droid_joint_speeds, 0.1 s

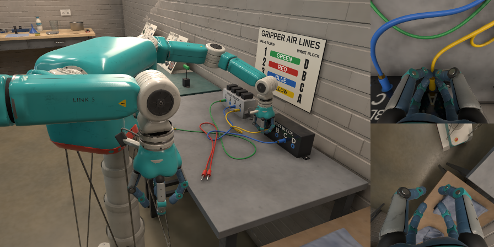R joints 76 106 -71 121 107 -86 8, 332 -443 249, 0 0 -100, 91 42 0, 37, tips 0 -25 124, 25 0 123, 0 25 123, -25 0 123. L joints 70 49 -79 71 84 -73 27, 559 314 44, 6 5 -100, -99 16 -5, 10, tips 0 9 120, 7 0 119, 0 -14 122, -14 0 122. Torso joints 532. Base. Camera 477 -835 614, -21 87 -44, 97 24 0

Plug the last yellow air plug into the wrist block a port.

[-0.01, 0.04, 0.00, 0.02, 0.01, 0.02, -0.02, 0.71, 0.000, 0.000, 0.000, 0.000, 0.000, 0.000, 0.000, 0.000, 0.000, 0.000, 0.000, 0.000, -0.02, 0.12, -0.01, 0.35, -0.07, -0.01, 0.24, 1.00, 0.000, 0.000, 0.000, 0.000, 0.000, 0.000, 0.000, 0.000, 0.000, 0.000, 0.000, 0.000, 0.000, 0.000, 0.000, 0.00]
